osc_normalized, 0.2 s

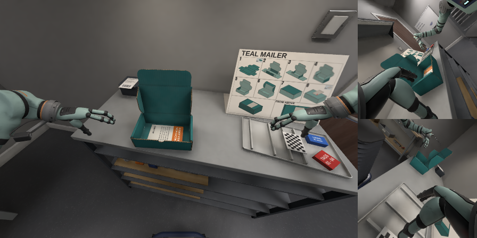R 479 -395 931, 0 1 -100, 36 93 1, 81, tips 13 -8 104, 18 87 105, 3 87 105. L 486 279 945, 10 -36 -93, -25 89 -38, 81, tips 13 10 103, 18 -90 104, 3 -90 105. Base. Head 0 31. Camera 210 0 1268, 70 0 -71, 0 -100 0

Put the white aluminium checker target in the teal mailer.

[0.009, -0.205, -0.093, 0.005, -0.003, 0.021, -1.00, 0.000, 0.000, 0.000, 0.000, 0.000, 0.000, 0.000, 0.000, 0.000, 0.000, 0.000, 0.000, 0.000, 0.000, 0.000, -1.00, 0.000, 0.000, 0.000, 0.000, 0.000, 0.000, 0.000, 0.000, 0.000, 0.000, 0.000, 0.000, 0.000, 0.000]
